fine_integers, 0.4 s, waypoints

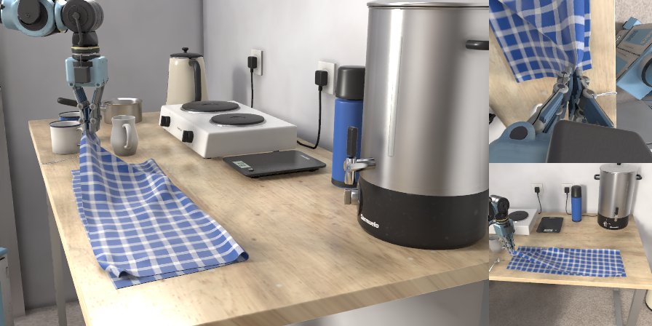R 706 159 996, 0 1 -100, -95 -33 0, 2. Camera 1556 -955 1273, -36 89 -26, 93 38 0
70631,15873,99582,-25565,18218,96,238

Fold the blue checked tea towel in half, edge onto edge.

70016,15826,96920,-25595,18124,107,0
